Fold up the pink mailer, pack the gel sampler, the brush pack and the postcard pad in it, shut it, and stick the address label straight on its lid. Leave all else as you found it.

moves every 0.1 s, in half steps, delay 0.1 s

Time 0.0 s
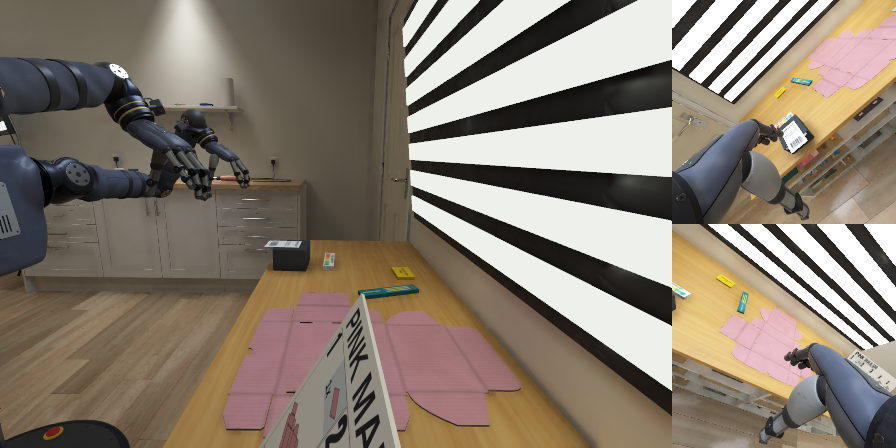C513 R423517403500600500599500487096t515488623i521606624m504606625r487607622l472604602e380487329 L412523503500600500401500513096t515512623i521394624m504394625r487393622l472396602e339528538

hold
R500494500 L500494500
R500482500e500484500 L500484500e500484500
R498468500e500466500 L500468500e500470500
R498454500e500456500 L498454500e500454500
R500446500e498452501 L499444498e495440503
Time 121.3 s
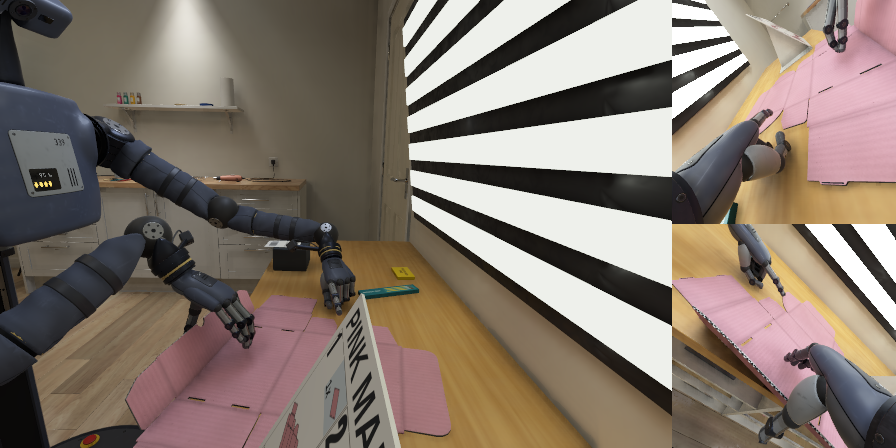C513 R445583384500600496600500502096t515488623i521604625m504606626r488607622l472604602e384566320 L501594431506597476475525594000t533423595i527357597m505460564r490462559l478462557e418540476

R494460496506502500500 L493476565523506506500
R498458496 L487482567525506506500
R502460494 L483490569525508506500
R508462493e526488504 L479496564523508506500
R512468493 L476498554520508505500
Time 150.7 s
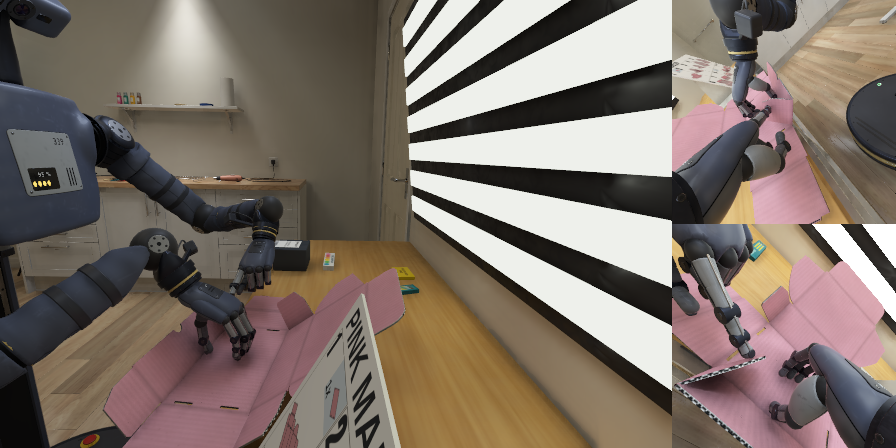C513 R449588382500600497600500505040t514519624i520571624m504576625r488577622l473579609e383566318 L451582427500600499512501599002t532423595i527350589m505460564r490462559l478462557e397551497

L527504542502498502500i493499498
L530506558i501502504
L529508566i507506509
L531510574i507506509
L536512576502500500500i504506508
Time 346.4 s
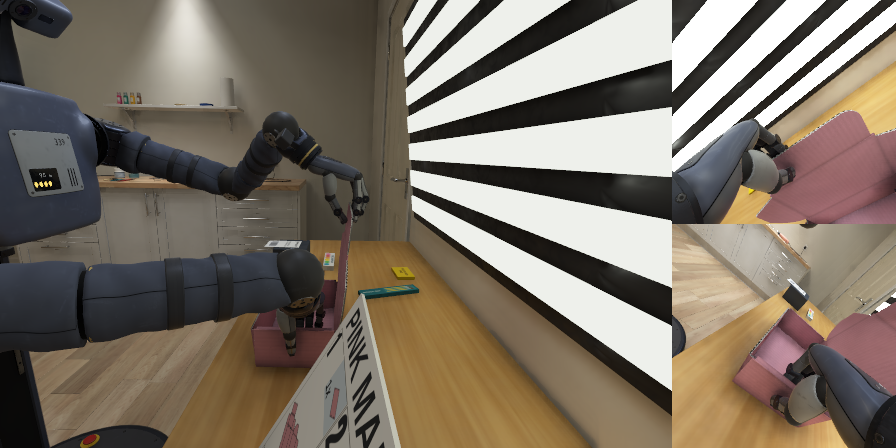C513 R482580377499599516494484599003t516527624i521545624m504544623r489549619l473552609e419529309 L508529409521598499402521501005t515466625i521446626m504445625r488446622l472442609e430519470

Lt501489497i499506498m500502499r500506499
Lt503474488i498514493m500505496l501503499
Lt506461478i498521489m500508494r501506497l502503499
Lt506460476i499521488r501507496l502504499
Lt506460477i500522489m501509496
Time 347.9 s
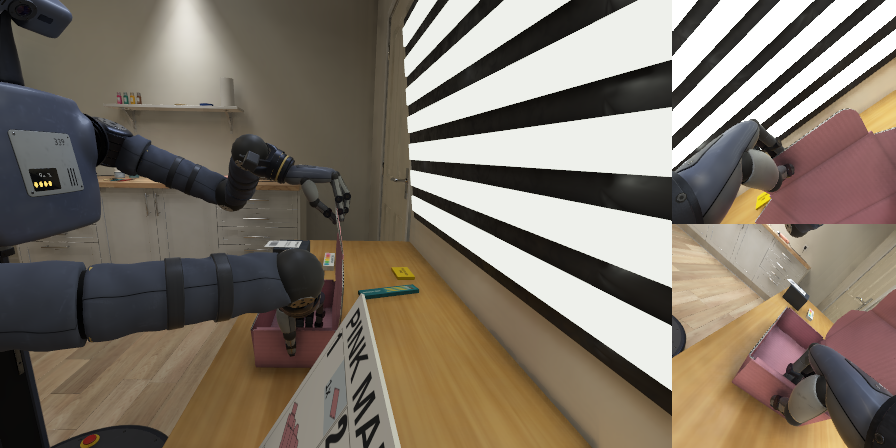C513 R482580377499599516494484599003t516526624i521545624m504544623r489549619l473552609e419529309 L501529409551586499414551502000t515462624i521450625m505450624r488450622l472446610e423531479

L486514501500500468500
L488516501500498468500e475528518
L490518501500498466500
L494520500500498466500
L496520500500498466500
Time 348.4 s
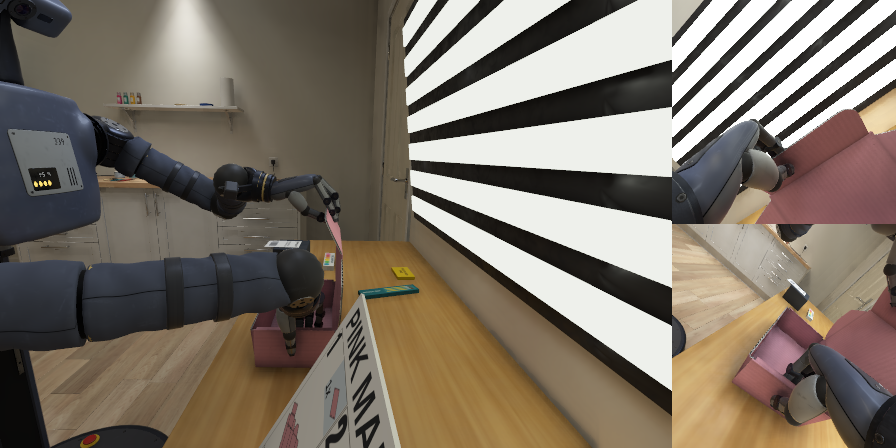C513 R482580377499599516494484598003t516526624i521545624m504544623r489549619l473552609e419529309 L498530409574567499433574502000t515462624i521450625m505450624r488450622l472446610e417538484

R500500500 L498522500500500466500
L502522500498500466500
L504524500498498468500e482522497
L504524500500498468500
L504524502500500468500
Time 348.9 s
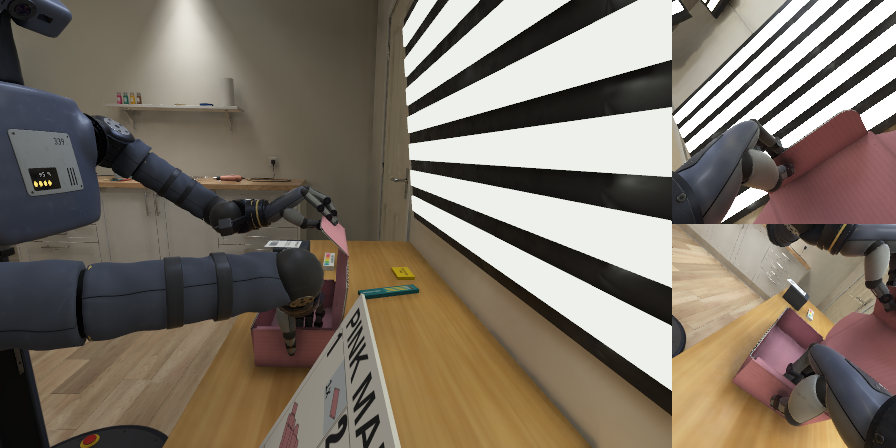C513 R482580377499599516494484599003t516526624i521545624m504544623r489549619l473552609e419529309 L498533409589545499455589501000t515462624i521450625m505449624r488449622l472446610e412543484

L506524502498500468500
L506524502498500470500t505462478m500508496r501508496l500504499
L506524500498498470500
L506524500498498472500
L506524502498500474500
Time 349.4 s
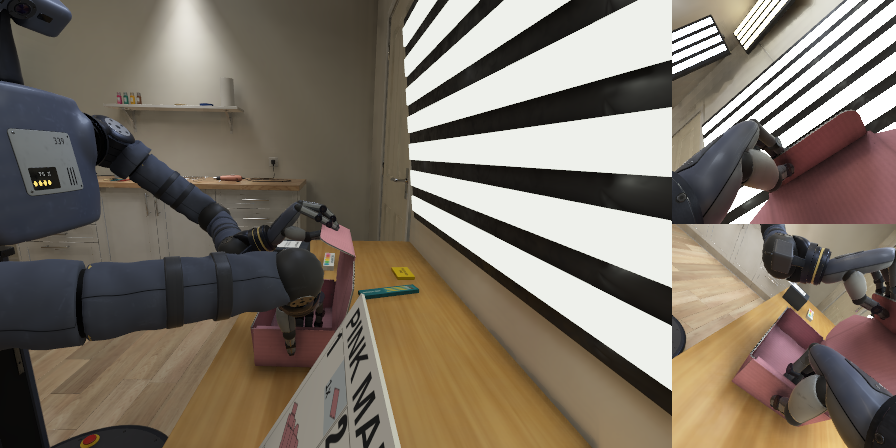C513 R482580377499599516494484599003t516526624i521545624m504544623r489549619l473552609e419529309 L499536409598517499483598501000t515461624i521450625m504449625r487449622l471447610e410547482

L506522502498500476500
L508520501498500476500t505462478i497522488r502509496l502504499
L508520499498500478500
L506516500499500484500
L504510500497500492500
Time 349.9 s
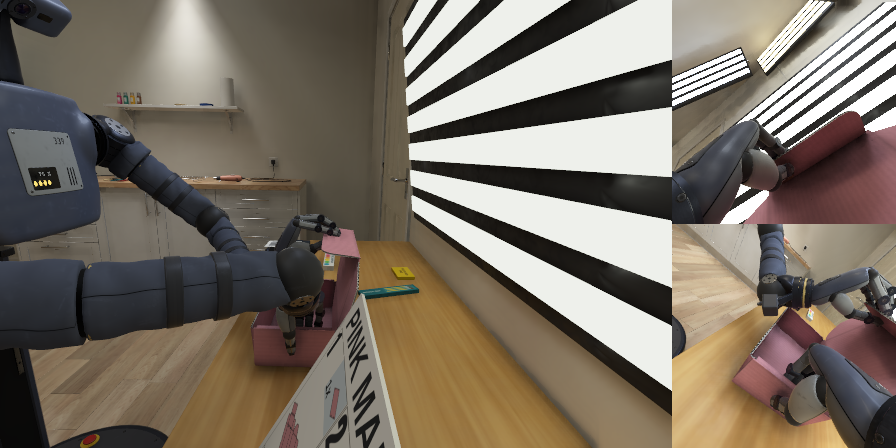C513 R482580377499599516494484599003t516527624i521545624m504544623r489549619l473552609e419529309 L500540409600495499505600501000t515461624i521450625m504449625r487450622l472448610e411549476

hold
L504506504498500500500
hold
hold
L502502500500500500500
hold
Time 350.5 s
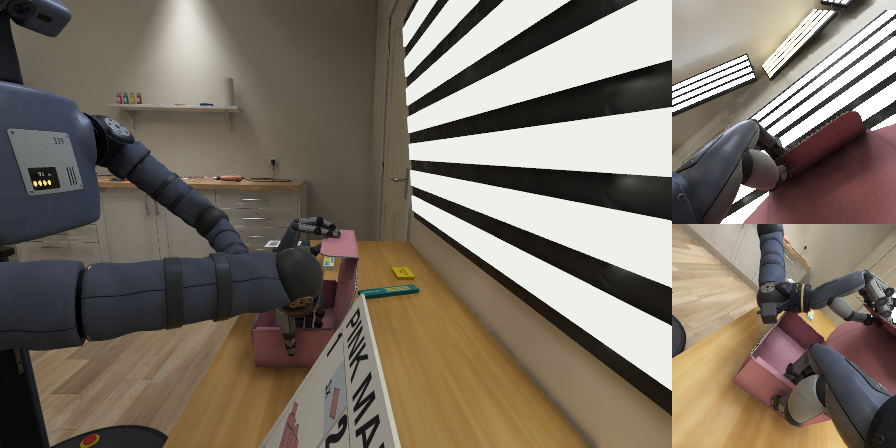C513 R482580377499599516494484599003t516526624i521545624m504544623r489549619l473552609e419529309 L500540409600490498510600501000t515462624i521450625m504450625r487450622l472448610e411549474

Ri496474484l500499500
hold
L502502502t503470486i498517492m500505497r501507496l501503499
Lt501489497i499506498m500502499r500502499l500501500
Lt500501500i500499500m500499500r500499500l500499500
Lt500502500i501498500m500498500r500498500l499498500
Lt500503500i501495501m500497500r500497500l500497500
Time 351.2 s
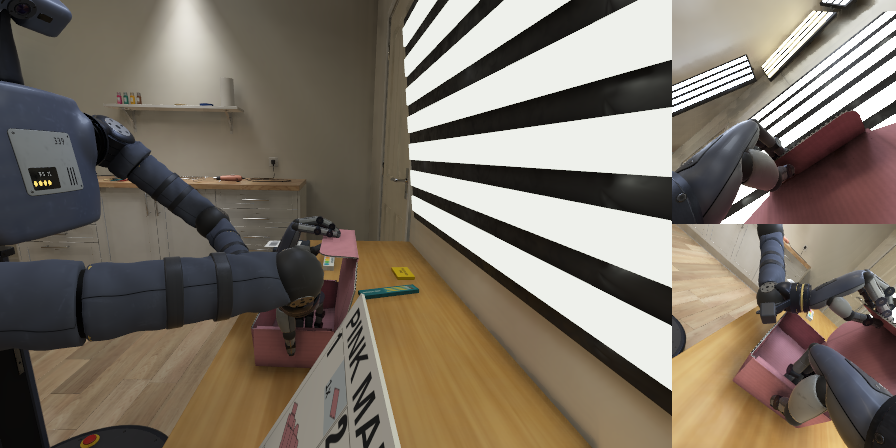C513 R482580377499599516494484599003t516526624i521545624m504544623r489549619l473551609e419529309 L500540409599490498510600501001t515464624i521448626m504448625r487448623l471447610e411549474

Lt500504500i500496500m500496500r500496500l502498499
Lt500511500i500485499m500489500r500485499l501481500
Lt500517500i499482500m500476499r501479498l502475498
Lt500523500i500474500m501474500r501474499l503471497
Lt500525500i500474500m501474500r501475500l505468493
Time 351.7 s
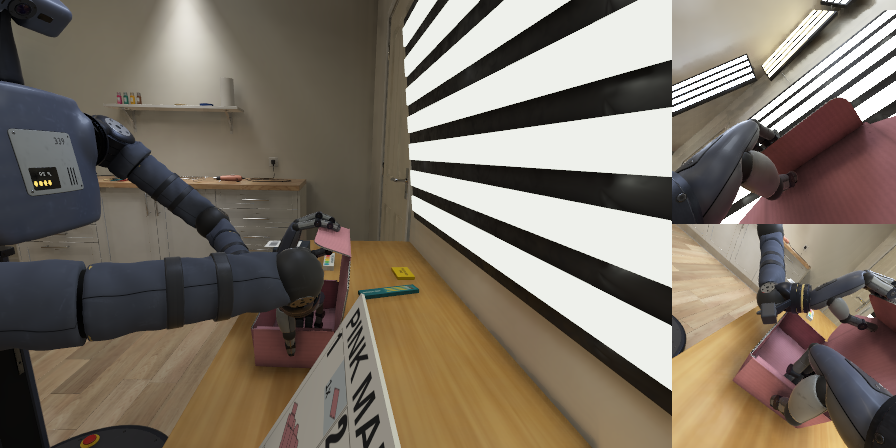C513 R482580377499599516494484599003t517526624i521545624m504544623r489549619l473551609e419529309 L500540409600490498510600501031t515477624i521431626m504430625r487430621l473425609e411549474

Lt500517500i500480499m500483500l505476493
Li500487499m500491501r500491500l502488496
R500500500502500500500 Li499493499l498501501
Lr499499500l498505503
L498500500m500501500l498505503
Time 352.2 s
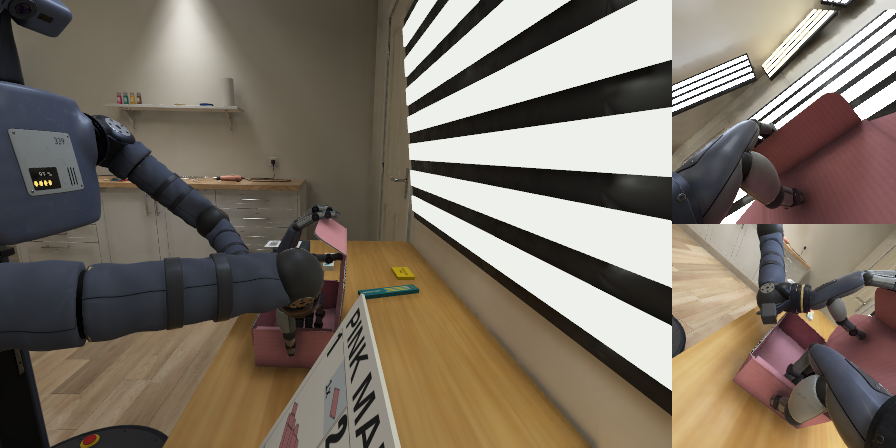C513 R482580377499599516494484598003t517526624i521545624m504544623r489549619l473551609e419529309 L500540409600490498510600501075t515497624i521405625m504409626r488409622l474399604e411549474

L488496505498498506500i500503500l499505502
L477494510497498512500i500505501l499506503
L465488509497498516500l499506503
L457484509499498516500l499503501
L455482509499498516500l500501500
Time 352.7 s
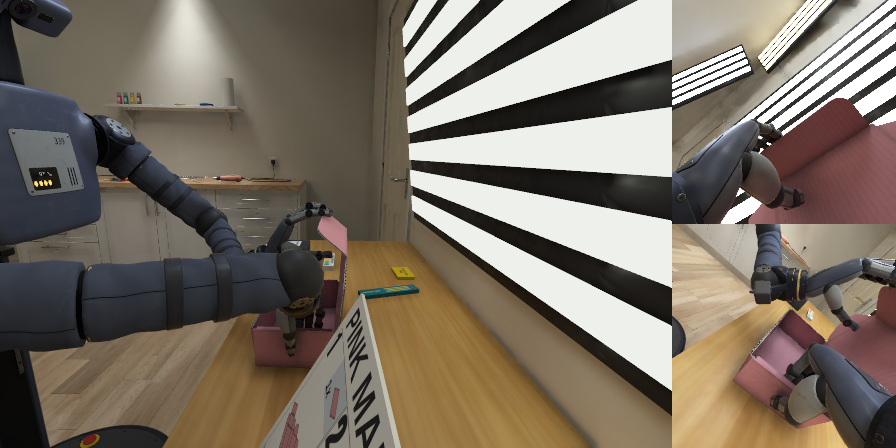C513 R482580377499599516494484598003t517526624i521545624m504544623r489549619l473551609e419529309 L495539410600500500500600499073t515498624i520409626m504409626r487409622l472408608e408550479

L455482509499498518500
L460484507499498516500
L466488506499498512500
L480492503500500506500
L494496502500500502500
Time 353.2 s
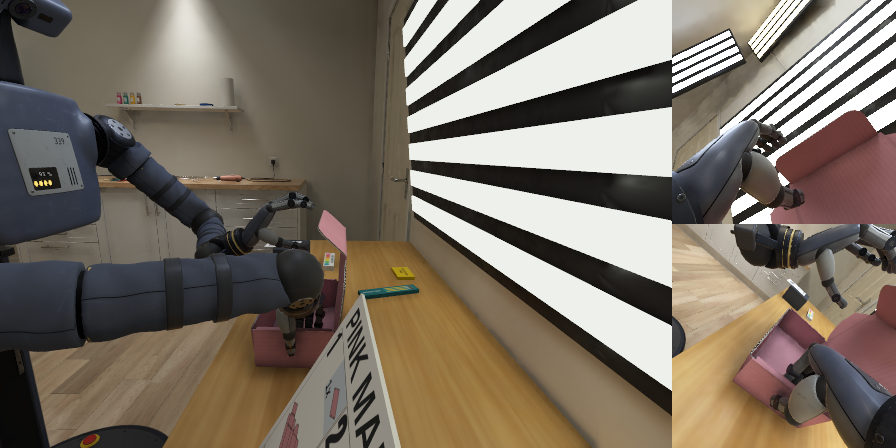C513 R482580377499599516494483598003t516526624i521545624m504544623r489549619l473551609e419529309 L484535413599514501486599499073t515498624i520409626m504409626r487409622l473411609e402552487

hold
hold
R500490500500500500500t501529490i497480489m501488492 L493500511500500506500t500496500i501502500m500504500r500504500l499502500
R500482500498500500500t500510498i499493497m500496498 L486498523499500514500i501503500m500505500r500505500e490492531
R500474500t500499500i500501500m500501500r500501500l500501500 L482498533499500520500t500496500m500505500r500505500
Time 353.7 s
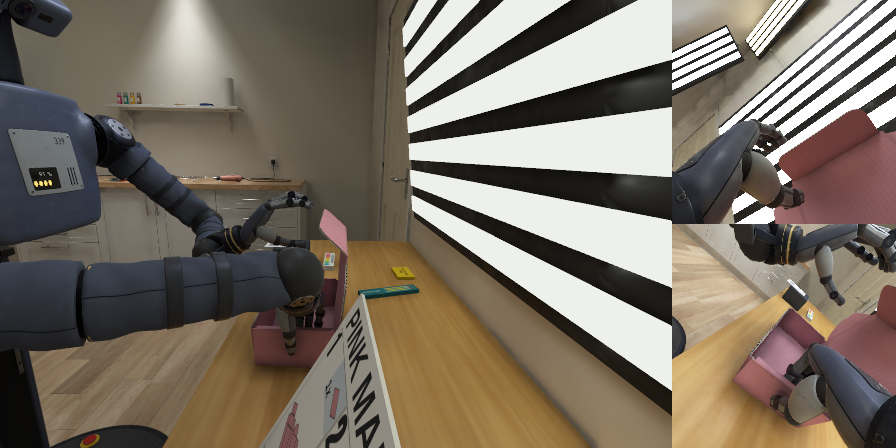C513 R482579377499599516494484599003t516526624i521545624m504544623r489549619l473551609e419529309 L483535414598518501482598499070t515496624i521410626m504411626r487411622l473414610e401552488

R498472500t500498500i500502501m500502500r500502500l500502500 L483498535499500520500t500496500i500503500r500503500l499498499
R500468498t500498499i500504501m501503499r500504500l500504500 L483498537500500522500i500504500
R500468498t500498499i500506501m500504499r500505500l500505500 L483498541500500522500t500490500m500503499
R498466498t500493500i501521501m500519502r500513501l499516500 L485498543500500524500t500499500m500501500
R496464500t499485500i501533500m500523502r499523502l499522501 L487500547500500526500t500491500i500504500m500503500e487470547
